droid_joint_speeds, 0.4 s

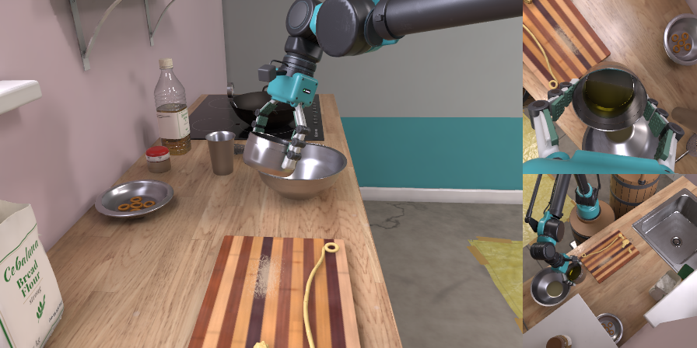R joints -41 14 101 23 89 91, 599 429 150, -25 30 -92, 77 64 0, 103. Camera -89 367 439, 90 10 -43, 10 -99 -3

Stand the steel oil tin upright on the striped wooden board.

[-0.50, -0.21, 0.18, -0.59, -0.06, 0.51, 0.21]
